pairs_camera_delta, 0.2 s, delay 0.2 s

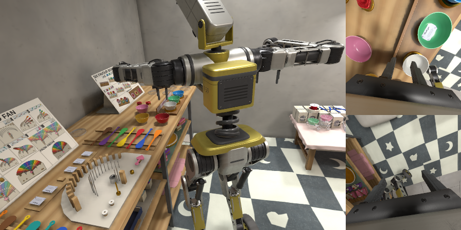R 549 -198 1205, 9 90 43, 92 9 -39, 95. L -64 -111 1331, 9 90 44, 99 -4 -13, 40. Base. Camera 552, -9 -90 -43

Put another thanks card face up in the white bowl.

R: position x=+0 y=+0 z=+0 rotation rx=+0.0 ry=+0.0 rz=-0.1 | L: position x=-68 y=+43 z=-71 rotation rx=-1.6 ry=-9.1 rz=-4.4 | base forward=+0 left=+0 turn_left=+0.0
